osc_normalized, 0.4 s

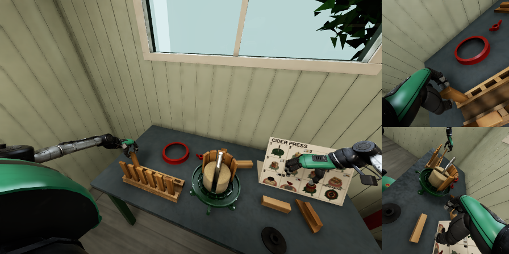R 563 -265 271, 0 0 -100, 13 99 0, 65, tips 15 6 124, 21 87 126, 4 87 126, -13 87 122, -27 89 109. L 449 588 168, 0 0 -100, -100 -6 0, 31, tips 15 -23 124, 24 -69 125, 6 -70 125, -10 -40 66, -21 -39 59. Base. Camera 82 35 773, 75 32 -58, 39 -92 0

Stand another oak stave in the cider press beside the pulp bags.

[0.000, 0.000, 0.000, 0.000, 0.000, 0.000, -0.35, 0.000, 0.000, 0.000, 0.000, 0.000, 0.000, 0.000, 0.000, 0.000, 0.000, 0.000, 0.000, 0.000, 0.000, 0.000, 0.000, 0.000, 0.000, 0.000, 0.000, 0.000, 0.60, 0.001, -0.019, 0.000, 0.000, 0.042, 0.000, 0.000, 0.027, 0.000, 0.000, 0.000, 0.000, 0.000, 0.000, 0.000, 0.000, 0.000, 0.000]
